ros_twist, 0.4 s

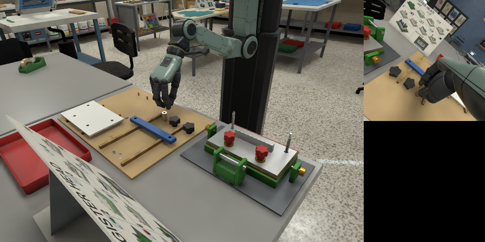R 486 -99 993, 7 0 -100, 99 -8 7, 6, tips 19 43 148, 30 69 150, 8 69 149, -13 52 67. Base. Camera 1106 341 1399, -72 -45 -54, -51 86 -3

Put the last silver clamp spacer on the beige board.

twist: {linear: {x: -0.014, y: -0.169, z: -0.066}, angular: {x: 0.00, y: 0.00, z: 0.00}}
gripper: {position: 0.000}
thumb: {thumb_x: 0.000, thumb_y: 0.000, thumb_z: 0.000}
index: {index_x: 0.000, index_y: 0.000, index_z: 0.000}
middle: {middle_x: 0.000, middle_y: 0.000, middle_z: 0.000}
ring: {ring_x: 0.000, ring_y: 0.000, ring_z: 0.000}
cmd_vel: {linear: {x: 0.000, y: 0.000}, angular: {z: 0.000}}
